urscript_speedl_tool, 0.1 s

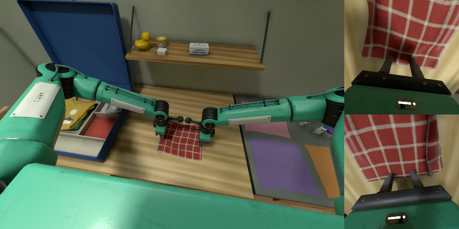R 159 636 321, -1 100 0, 19 0 98, 48. L -49 636 362, 0 100 0, -18 0 -98, 48. Base. Head 9 52. Camera 649, 0 78 62, 100 0 0

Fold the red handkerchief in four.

speedl(in_tool([0.000, 0.000, 0.000, 0.00, 0.00, 0.00]), a=5) # right
rq_move(144) # right
speedl(in_tool([-0.009, 0.002, 0.003, 0.00, 0.00, 0.00]), a=5) # left
rq_move(143) # left
set_base([0.000, 0.000, 0.00])
set_head([0.00, 0.00])
